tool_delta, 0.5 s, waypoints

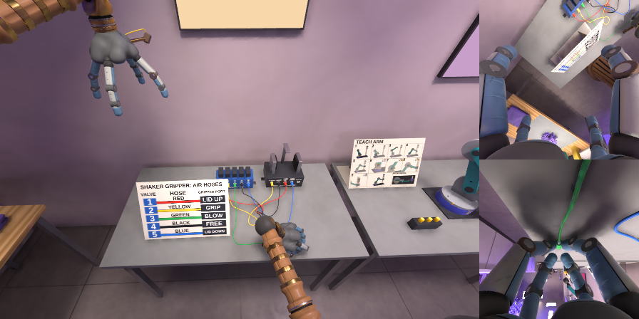R 291 954 406, 67 74 5, 47 -48 74, 19, tips 0 -21 180, 21 -1 180, 0 18 179, -19 0 179. L -360 306 632, 0 100 0, 100 0 4, 195, tips 0 110 179, 110 0 179, 0 -110 179, -110 0 179. Base. Camera 982, 0 70 72, 100 0 0

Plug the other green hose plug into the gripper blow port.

R503497504501500500498t500503498i497498499m500500500r500500500 L500500500500500500500 B500500500
